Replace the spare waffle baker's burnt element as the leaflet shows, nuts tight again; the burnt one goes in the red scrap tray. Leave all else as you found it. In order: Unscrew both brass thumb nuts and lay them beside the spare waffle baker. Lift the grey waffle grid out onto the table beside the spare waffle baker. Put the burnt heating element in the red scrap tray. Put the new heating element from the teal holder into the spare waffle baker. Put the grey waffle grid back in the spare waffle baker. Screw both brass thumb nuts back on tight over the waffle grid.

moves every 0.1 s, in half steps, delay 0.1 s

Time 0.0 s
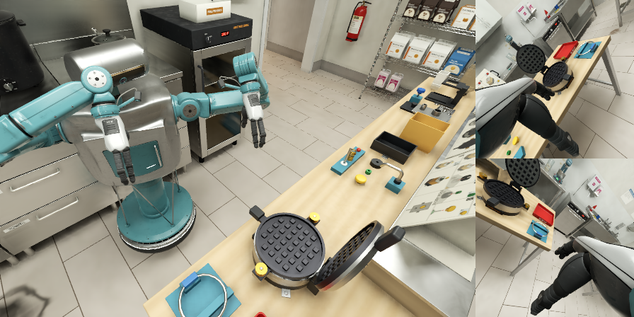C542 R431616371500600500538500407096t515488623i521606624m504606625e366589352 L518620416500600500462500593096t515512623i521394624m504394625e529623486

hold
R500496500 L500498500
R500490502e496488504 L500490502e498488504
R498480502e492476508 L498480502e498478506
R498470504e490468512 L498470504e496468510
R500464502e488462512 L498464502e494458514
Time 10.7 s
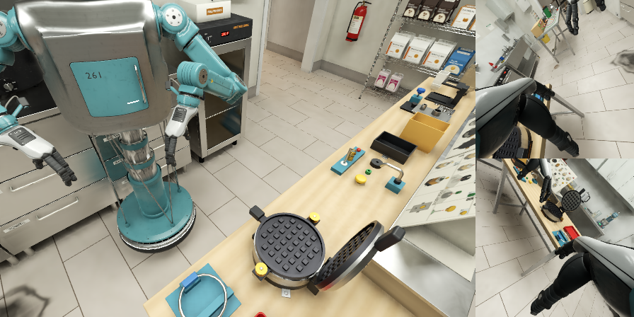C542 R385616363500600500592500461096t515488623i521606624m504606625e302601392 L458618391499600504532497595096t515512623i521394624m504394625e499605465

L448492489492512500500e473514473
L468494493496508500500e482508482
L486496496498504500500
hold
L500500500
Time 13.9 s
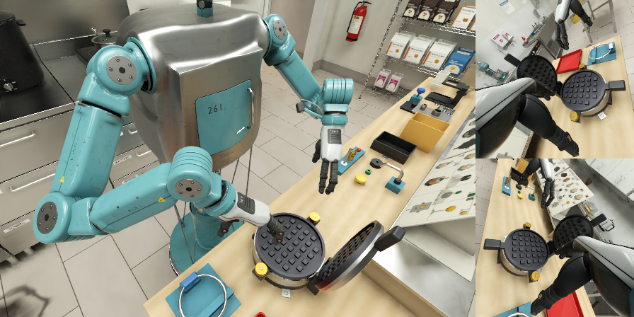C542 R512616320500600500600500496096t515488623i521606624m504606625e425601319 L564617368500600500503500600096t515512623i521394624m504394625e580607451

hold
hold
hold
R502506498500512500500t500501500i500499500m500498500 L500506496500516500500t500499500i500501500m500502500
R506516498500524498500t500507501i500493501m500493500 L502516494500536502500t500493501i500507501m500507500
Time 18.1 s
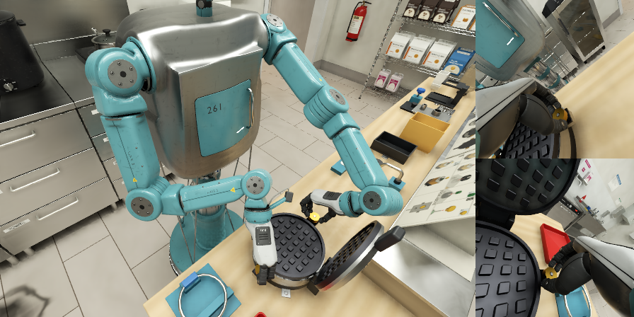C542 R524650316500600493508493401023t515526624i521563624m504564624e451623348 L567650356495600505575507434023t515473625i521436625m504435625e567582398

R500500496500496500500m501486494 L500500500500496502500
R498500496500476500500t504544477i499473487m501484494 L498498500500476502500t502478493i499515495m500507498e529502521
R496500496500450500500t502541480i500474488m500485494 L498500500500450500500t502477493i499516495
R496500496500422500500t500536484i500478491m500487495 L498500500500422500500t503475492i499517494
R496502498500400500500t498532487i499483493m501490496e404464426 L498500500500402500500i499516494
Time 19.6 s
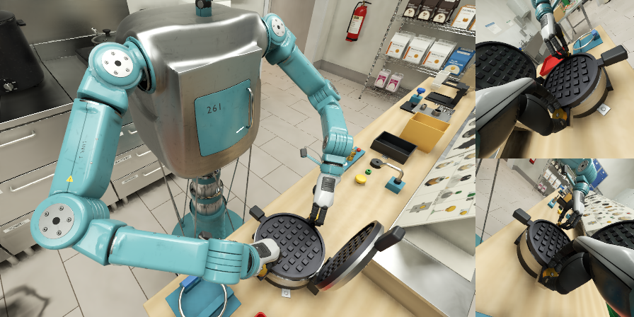C542 R522650317504600504574494567019t517528624i523561624m504564625e437595311 L566650356499600493508507599022t514473624i521437625m505435625e583604454

R506500492500390498500t497527490i498486494m500490496 L504500496498392500500t503480494i499513496
R508502494500388500500t497524491i498488495m500491496 L506500496498388500500m500507498
R508502496500388500500t496521493i499489496m501491497e632462511 L506500498500388500500t503481495m500506498
R508500498500388500500t496520493m501492497e627458521 L506502498502390500500t502482495i499512496e412536424
R508500498498392500500 L504502498502394498500t501483495m500505498e426516414
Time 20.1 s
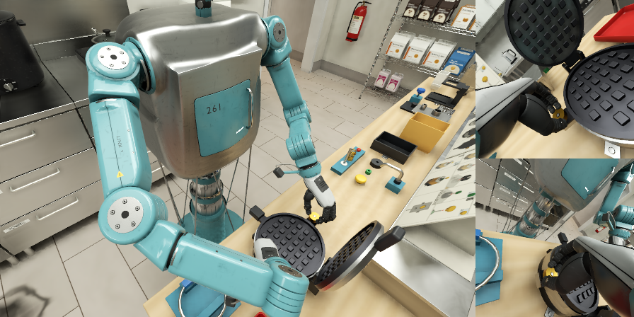C542 R522649316499600507482493598020t517529624i522562624m505564625e468588313 L567650356504600495421506560022t515473625i521437625m504436625e560620443

R510502502498400500500i498490497 L504500500502402498500i500510496m500504498
R508502502500420500500t496519494 L504500500502422498500i500510497
R508502504500456500500 L502500502502458498500
Rt496520494i499488496m500490497 L502500502500488498500t502479494i499512496m500505498
Lt502478493i499513495m500506498
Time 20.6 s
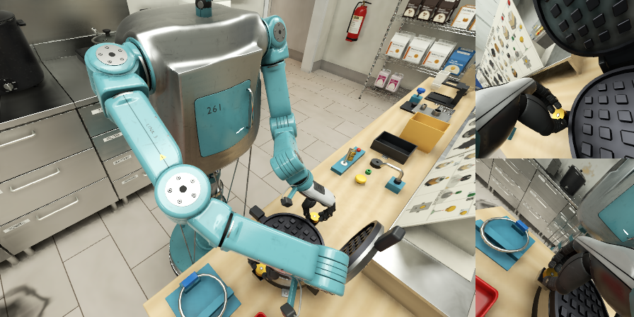C542 R522649315495600505433493574020t516529624i521562624m504565625e482584320 L567650356507600499401507509022t515473624i522437625m504435625e548621429

hold
R506502506500502498500t498512497i500493498m500494498 L502500502500504500500t501487497i499508498m500504499
R506500506500508498500t500502500i500499500m500499500 L502498502500510500500t500498500i500501500m500501500
R504498506500520498500t500499500i500501500m500501500 L500496502500522500500t500501500i500499500m500499500
R504496506500538498500t500499500i499502500m500502500e474500481 L500494502500540500500t500501500i500499500m500498500e537500533
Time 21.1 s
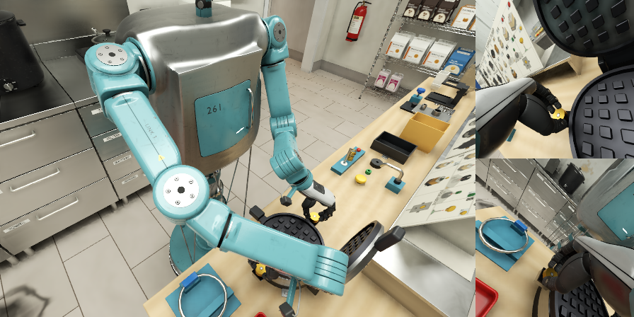C542 R523649316496600505439493579023t517527625i522563625m504566626e480584318 L567649356507600498401507515024t516475625i522436626m504435625e549621431

R504494504500560498500t499499499i499502499m500502499 L500492502500562500500t499501500i500498500m500497500
R502494502500584500500t499498500i500502500m500503500 L500492502500588500500t499502500i500497500m500497500
R498496502502602500500t499493499i500508500m500507500 L498496500500604500500t499505499i500491500m500493500
R498498500502608500500t499493500i500509501m500507500 L496498500500610500500t499506499i499491500m500493500e594462576
R498498500500608498500e375520477 L494498500500612502500t500504499
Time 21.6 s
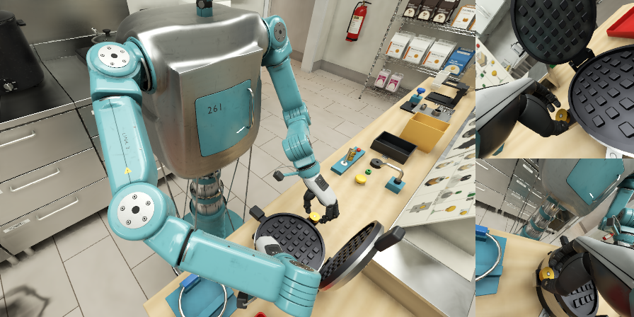C542 R523648316500600506511494599036t515521624i521571625m504573625e459589311 L567648356505600494440508580037t515480624i522428626m504428625e568617448

R500498500500610498500 L494498502500612502500t500501500
R498500500502608498500 L496498502500610502500
R498502500502604498500i500501500 L498498502498606504500
R498502500500600498500 L500498502498600504500
R500500502500596498500e433522524 L502496502498596504500
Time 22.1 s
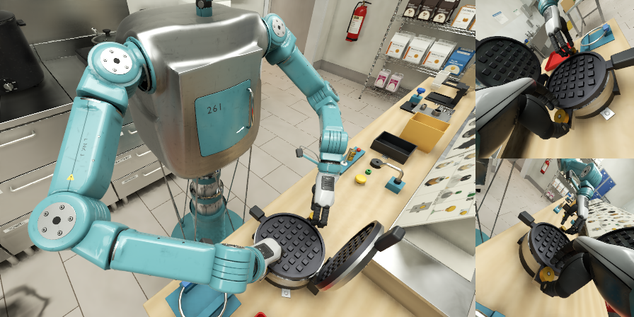C542 R523648316505600503588495547041t515519624i521574625m504575625e431591309 L566648356499600494532506595041t515481624i521425626m504426625e588599452

R502498504500594498500e451558547 L502496500498596502500
R502500500500596498500e471572561 L500496500498598502500
R502500498498598498500 L498496500498598504500
R502500498498602498500 L500498498500602502500
R502500496498608500500 L500500500500606502500
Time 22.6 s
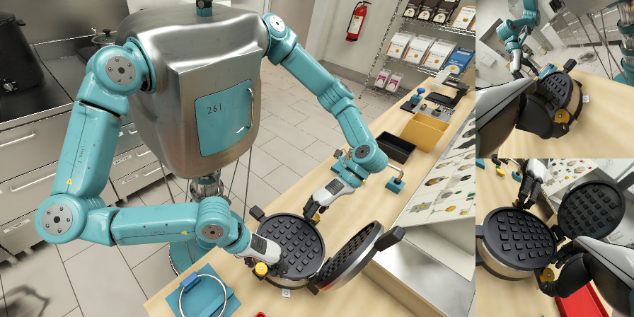C542 R524648317506600498592494461041t515519624i521575625m504575625e426607324 L566648356493600498594507535041t515481624i521425626m504426625e588592432

R502502496498610500500 L500500498500608500500
R500504498498610500500 L500504498500608500500
R498508500498604502500 L500506500500602500500
R498510500498596502500e594530564 L500508500500594500500
R500508502498568502500e569514540 L500506498500568498500
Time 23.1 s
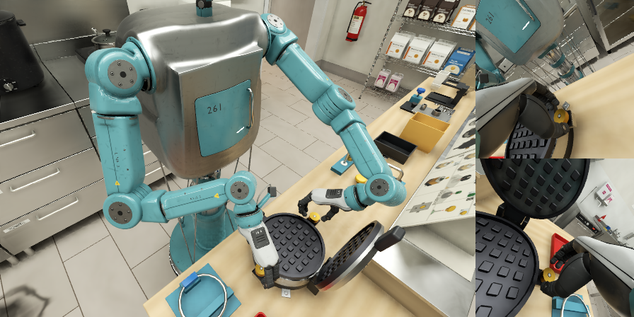C542 R523649316503600495521494402041t515519624i521575625m504575625e446622344 L566649357493600504583508445041t515481624i521425626m504426625e572584402

R500504502498532504500 L500502498500532498500
hold
hold
hold
hold
L500502498
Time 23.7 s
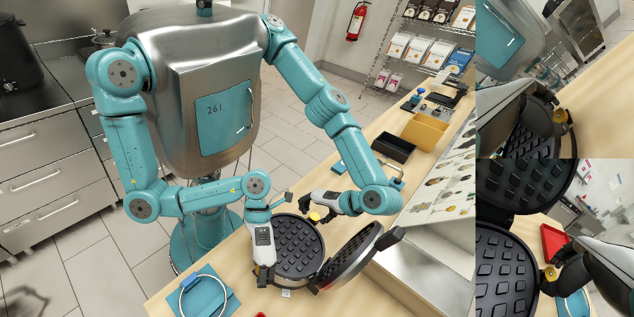C542 R523650316500600494508494400041t515519624i521575625m504575625e450622346 L566650357494600505575508434041t515481624i521425626m504426625e568582399

hold
hold
Rt500501500 Lt500499500i500501500
Rt500506500i500494500m500494500 Lt500494500i500506500m500506500
Rt500511500i500490500m500490500 Lm500510500
Rt501513498i500492499m500496499 Lt500495500i500506500m500505500
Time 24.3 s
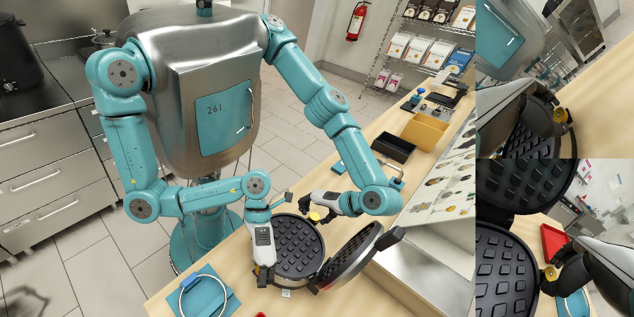C542 R523650316500600494508494401035t515522624i521572625m504572625e450622346 L566650356494600505575507434035t515478624i521429626m504429625e567582398

Rt503529491i500484495m500493497 Lt500496500i500506500m500505500
Rt505543480i499476490m501489495 Lt500499500i500501500m501500500
Rt506544477i499475488m501488495 Lt501487497i500508498m500504499
R500498494t506545476i499471487m501487496 Lt503473491i499516494m500508497
Rt505544477m500486495
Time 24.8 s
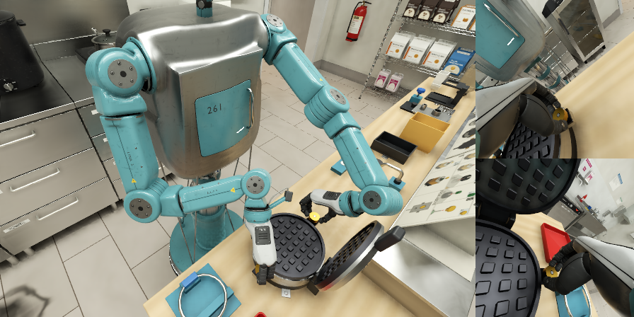C542 R524650317500600494508494400020t517530623i520564624m504565623e451622346 L567650356494600505575507434024t515474624i521435625m504435625e567582398

R498498494498486498500t503540480i500473489m500487496 L498500500500484500500t503475492i499516495m500509497
R496500494498460498500t502536483i500478491m500489496 L498500500500460500500t503472490i499517494m501510496
R496500496498432500500t500531487i501482493m501492497 L496502500500432500500t503470489i499519493m501510496e564520567
R496500496498408500500t498525490i503486495m501495498 L496502498500408500500t503472490i499517494m501509497
R496500494500394500500t497521493i501489497m501496499 L496502498500396502500t502474491i499516494
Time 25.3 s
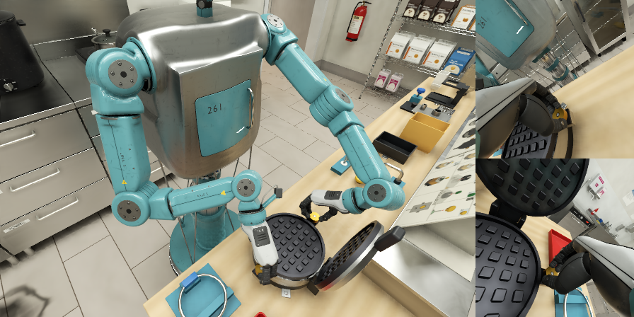C542 R524650317503600494542493410020t518529624i520564624m504564624e437619339 L567650356494600503593506465022t515473624i521436625m504436624e579586411

R498500494500388500500t496517495i501491498m501497500e416432412 L498502498498392502500t501477493i500514496m501507498
R498502494500388500500t497516495i500492497 L498502498498392502500t501480494i500511497m500506498
R498502496500392500500i499493498m500497499 L498502498500392502500t500483495i500509497m500505498
R498502494500398498500t498515496i499495498 L498504498500396502500t500486497i499507498m500504499e524514599
R498502494502404498500t499518495i499492498m500496498 L498504498498404500500t501488497i499505498m501503499e510514584
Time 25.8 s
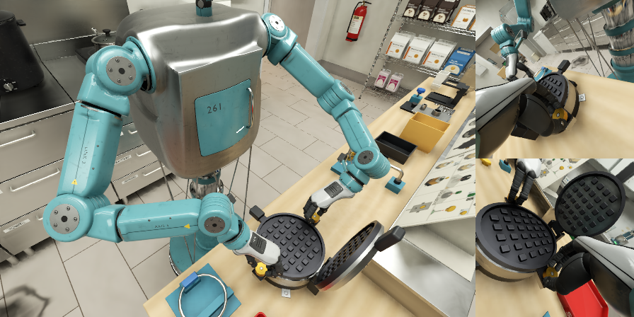C542 R523650317505600498599494487021t515528624i521563624m504565624e424600317 L566650356495600497581506558022t515473624i522436625m504436625e590594441

R500502492502406500500t500524492i500488496m500493497 L498504498498408500500t501489497e484540570
R502502492500406500500t501527490i499485495m501492497 L498504498498408502500t502488497e463558555
R502500492500404498500 L498504498498406502500t502484496i499508498m500505498
R504500494502398498500t500526491i499486495 L500504496500400500500t504477493i499512496m500508497
R504502494502392498500t499525491m500492497 L500504496500394498500t505475492i499514496m500509497
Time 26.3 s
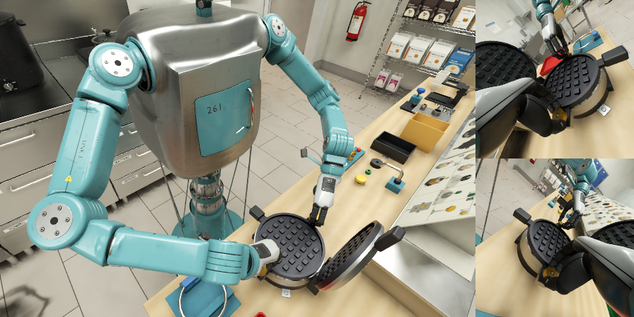C542 R522650317504600504574494567021t516529624i521564624m505565624e439593310 L566650356499600493508507599023t513473624i521436625m504435625e581606454

R506502496500388498500t499524491i499486495 L502504496500390498500t505475492m500510497
R506500498500388500500t499522493i499488496m500493498e630470509 L502502498500388500500
R506502500500388500500t499521493 L502504498500388500500t504477493i499513496m501509497
R506502500500388500500t498520494i499489497 L502504498500390498500t504480494i499511496m501508497e408530420
R506500500500396500500t498519494i499490497m500494498 L502502500502396498500t503483495i499509497m501506497
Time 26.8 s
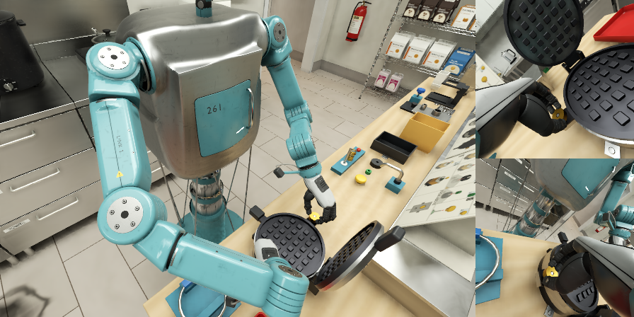C542 R522650316500600507482493598021t516529624i522563624m504565624e471587314 L567650356504600495421507560022t514473624i521437625m504436625e558621441

R506502502498406502500t498519494 L502502500502408498500t503486496i499507498m501505498
R504502502498438502500t498517495i499491497 L500502500502440498500t502487497i499506498
R502500504500474500500 L498502500502474498500
R502502504 Lt502483496i500509498m500507498
Rt498519494i500490497m501494497 Lt502481495i500511497
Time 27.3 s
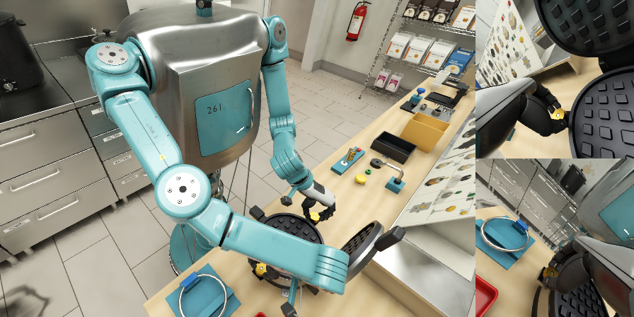C542 R523649315496600505433493574021t515528624i521564625m504565624e482584319 L567650356507600498401507509023t515473624i521436625m504435625e547621429

Lm500508497
Rt498516495i500491497m501495498 Lt502486496i499509497m501507497
R502500504500504500500t499507498i499497499m500497499 L502502500502506500500t501494499i499504499m501503499e512498504
R502498504500512500500t500499500i499500500m499500500 L502500500500514500500t500501500i500499500m500499500
R502494504500530500500t500499500i499501500m499501500e480498484 L500496500500530500500t500501500
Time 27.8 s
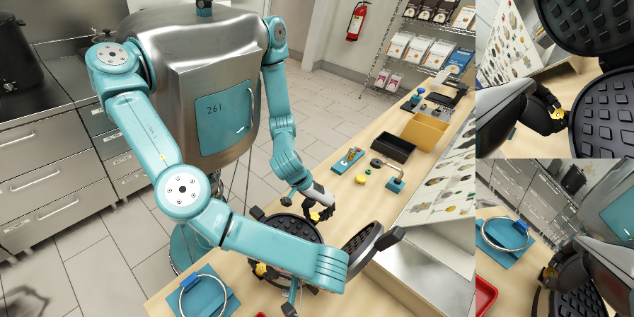C542 R523649316496600505435494576022t515528624i522564625m504566624e481584319 L567650356507600499401507512023t515474624i521436625m504435625e549621430

R502492504502548500500t501499500i500502500m500502500 L500494500500548500500t500501500i500498500m500498500
R500492502502574500500t500499500i500502500m500503500 L500492502500572500500t499502500i500497500m500497500
R500494502500594500500t500496500i500505500m500505500 L500494502500594500500t499504500i500494500m500495500
R498496500500606500500t500492500i500507501m500506501 L500496502500606500500t499507499i500492500m500492500e594470578
R498498500500610498500t500493500i500507501e375524473 L500498502500608500500t500506500
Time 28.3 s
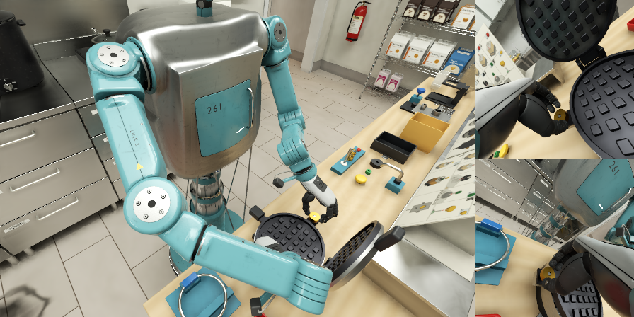C542 R523648316499600506491494599031t515524624i521569625m504570624e462588311 L567648356506600495426507567032t515478625i522431625m504431625e565618446

R498500500500610498500t500496500i500504500m500503501 L500498502500608502500t500503500
R500500500502608498500i500502500 L498498502500608502500t500500501
R500500500502606498500 L500498502500606502500t500499500
R500500500500602498500e406496502 L502498500500602502500
R500502502500598498500e422508512 L504498500498596502500
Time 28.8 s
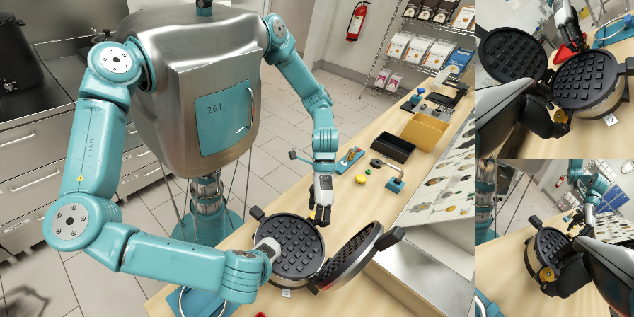C542 R523648316504600503578495562041t515518624i521574625m504574625e433591309 L566648356500600494515506599041t515482625i522426625m504425625e586601452

R500502504500594498500e441542537 L506498500498594502500
R502500502500594498500e459570559 L504500500500596502500
R502500498500600498500 L502498498500600502500
R500500496498604498500 L500498498500602502500
R502498496498608498500 L500498498500604502500
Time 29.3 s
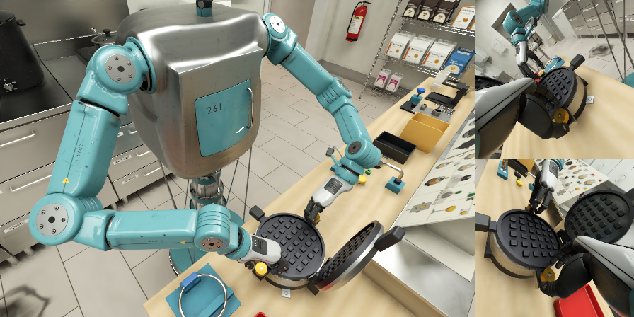C542 R523648317506600500597494478041t515518624i521574626m504574625e425606323 L567648356494600496586507550041t515481624i522426625m504425625e588593435

R500500498498610500500 L500500498502608500500
R500504498498610502500 L500502500502608500500
R500506498496608502500 L500506500502606498500
R500510500496600502500 L500512500502598498500
R500512502498582502500e579516546 L500510498502580498500
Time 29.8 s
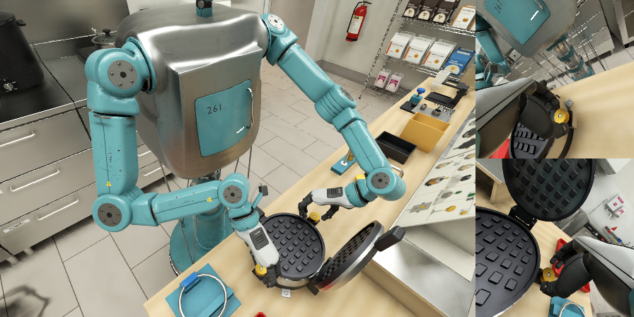C542 R523649316503600494535494407041t515518624i521574626m504574625e444622344 L566649356492600502590508457041t515481624i522426625m504425625e573584404

R500508502498546502500e544502517 L500504498502546498500
hold
hold
R500500502
hold
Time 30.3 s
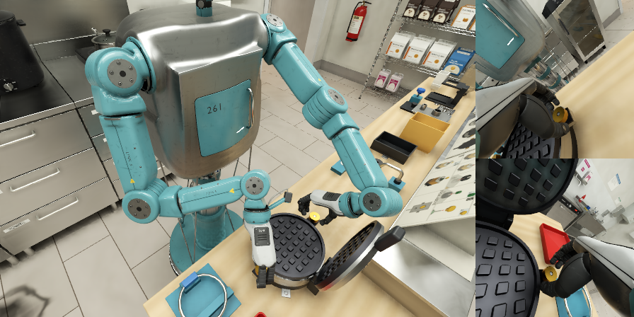C542 R523650316501600493507493401041t515518624i521574626m504574625e450622346 L566650356494600505575508434041t515481624i522426625m504425625e565582397

Rt500501500i500498500m500499500 Lt500499500i500501500m500501500
Rt500507500i500495500m500495500 Lt500493500i500507500m500507500
Rt500511500i500495500 Lt500494500i500505500m500505500
Rt500506500i500494500m500495500 Lt501485497i499509498m500505498
Rt500498500i500494500m500495500 Lt500499500i500502500m500503500
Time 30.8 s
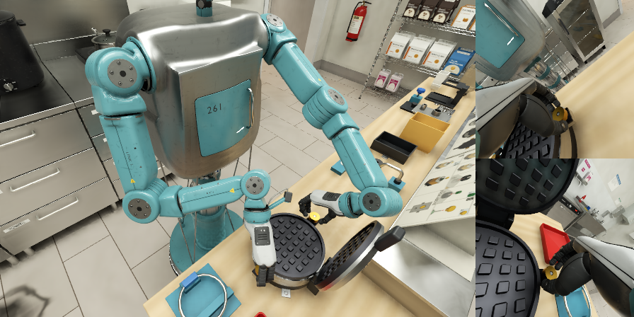C542 R523650316500600493508493401030t515524625i521569626m504569625e450622346 L566650356494600505575508434029t515475624i521432625m504431625e565582397

Rt500502500i500499500m500499500 Lt500496499i500502500m500502500
Rt501516496i499492497m500496498 Lt502478493i499513496m501507498
Rt503533488i499482493m501491496 Lt505461483i499525490m501512495
Rt505544479i499474489m501487494 Lt506455477i499528487m501514494
Rt505542480 Lt506457478m500510496
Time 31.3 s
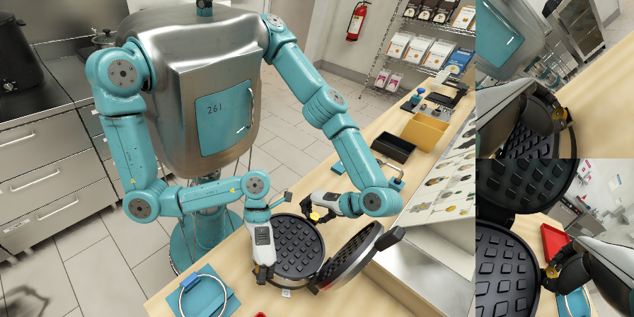C542 R523650317500600493508493401022t515527624i521564624m504564624e450622346 L566650356494600505575507434021t515472623i521435624m505437623e565582397

Rt505541481i499475489m500488496 Li498528488m500511496
R498498496500482500500t504538483i498477490m500489496 L498500502500482500500t506460481i500526489m500510496e528502519
R498498496500458500500t503533486i497481492m500491496 L498498502500458500500t506466485i499522491m500508497
R498500496500430500500t503528490i497486495m500493498 L498500504500430500500t506471489i496518494m500505498
R498500496498406500500t502522493i499489497m500495499 L498500502500406502500t508478493i496513496m500503499
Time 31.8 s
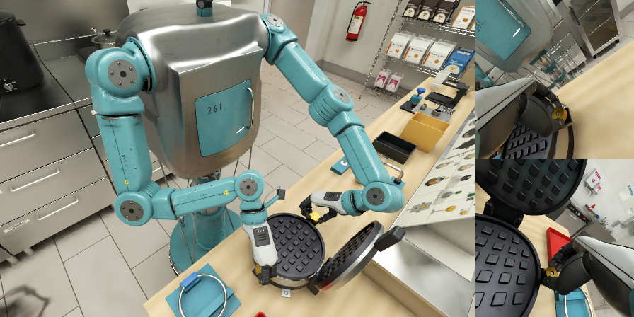C542 R524650317502600494536494407021t516528624i521563624m504564624e442621341 L567650356494600503590506457020t512471623i522436624m503437623e575584406

R496500496498392500500t501519495i499491498m501497499e404446418 L496500502500392502500t507483495i499510497m501502500
R498500496500388500500t500516496i499493498m501498499 L496500500500390502500t506486496i499509497m501500500e565534629
R500500496502390500500t499513497i499494498 L496500500500390502500t505487497i499508498
R500502496502392498500t499511497i500496498m500499499 L496500502500392502500
R498502496502396498500t499513497i500495499 L498500500498398502500t504482495i499510497m500502500
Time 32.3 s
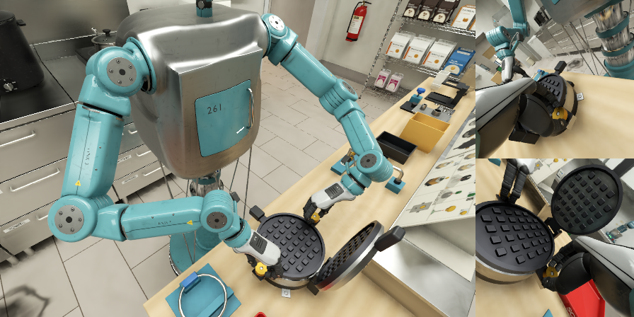C542 R523650317505600498598494479022t516526624i521563624m504564624e425603320 L567650356495600497585505552023t515473624i521435625m504436624e590592436

R498500496502404498500t500517495i500493498m500497499 L496500500498404502500t504477493i499514496m500503499
R500500494502408498500t501525492i499487496m500494498 L494500500498406502500t504476492i499515495m500504499e484540570
R500500494502406500500t501527491i499485495m500493498 L494500498498406502500t505475492i499516495m500506498e457568559
R502500496500402498500i499484494m500492497 L496500498498404502500t506476492
R502500496500398498500 L496502496498398500500t507477493i499514496
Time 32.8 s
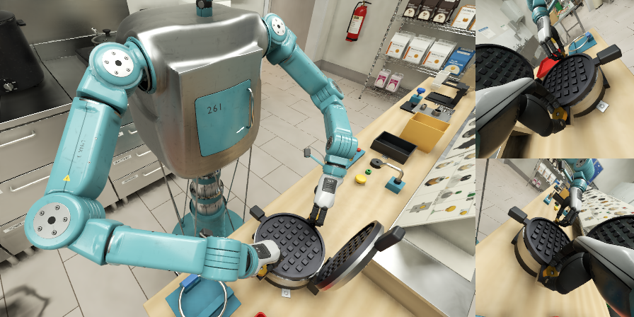C542 R523650317504600504578494562021t517528624i521564625m504564624e435593311 L567650356499600494516506599021t513472624i521435625m504437624e585603453

R504498496500392498500t500524492i499485495m501493498 L496500496498392500500t507479494i499514496m501504499
R504498498502388500500t499522493i499487496 L498500496496390500500t506480494i500512496m501503499
R504500498502388500500t499520494i499488496m501494498e630468509 L498500496498388500500t506482495i500511497m500502499
R504500498500388500500t499518495i499489497 L500500496498388500500t505484496i500510498
R502498500500390500500t499516495i499491497m500495498 L500500496500390498500t506485497i499509498m500501500e410530418
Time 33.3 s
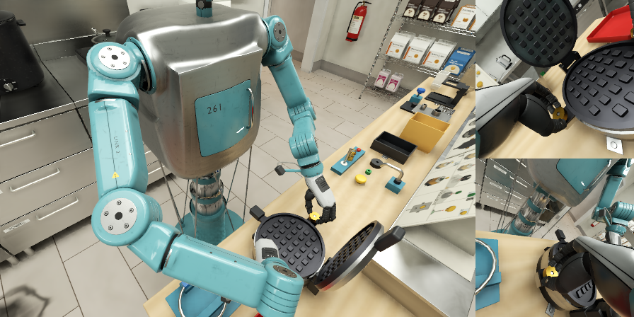C542 R523650316500600507490493599021t516528624i522564625m505565624e465588312 L567650356504600495426507567022t514473624i522436625m504437624e563619445

R502498500500396500500t498515496 L500500496500396498500t506486497i499508498
R504498500500408502500t498514496i499492498m500496499 L500500496500408498500t505487497i499507498
R502498502498442502500 L500500496500442498500t505488497i499505498m500499500e461496447
Lt505490498
R502500502500494500500t499514496 Lt505491498
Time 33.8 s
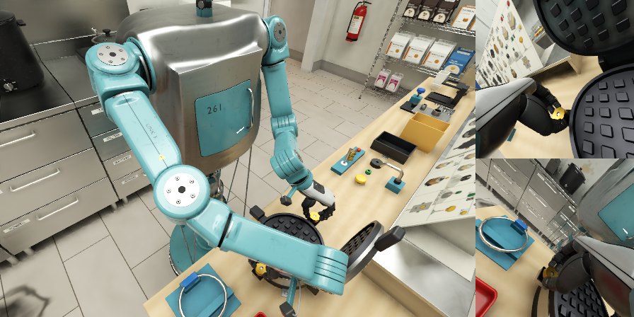C542 R523649316496600505434493574022t515527624i521563625m504565625e481584319 L567650356507600499401507510023t514473624i520435625m504436625e549620429

Rt499513497i500494498 L500500498t505487497i500507498m500502500
Rt499512497 Lt505483495i500510497m500504499
Rt499509498i500495499m500497499 Lt504485496i500509498m500503499
R502498502500506500500t500504499i500498499m500499499 L502498498500506500500t502495499i500503499m500501499
R502496502500514500500t500499500i499500500m500501500 L502496498500514500500t500501500i500499500m500499500
